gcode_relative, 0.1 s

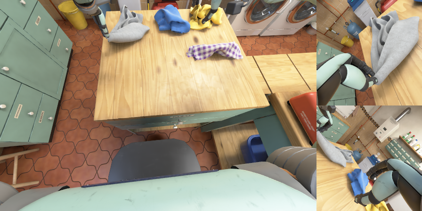R 583 -186 1012, 31 15 -94, 85 40 35, 49, tips 13 8 105, 18 70 106, 4 71 105. L 648 158 902, -18 -6 -98, -94 -29 19, 0, tips 15 -35 103, 17 -48 105, 3 -47 105. Base. Head -6 54. Camera 198 -8 1221, 34 -6 -94, -10 -100 3

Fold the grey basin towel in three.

T2 G91 G1 X-11.4 Y-0.5 Z-0.2 A-0.2 B0.3 C-1.1 S0.0
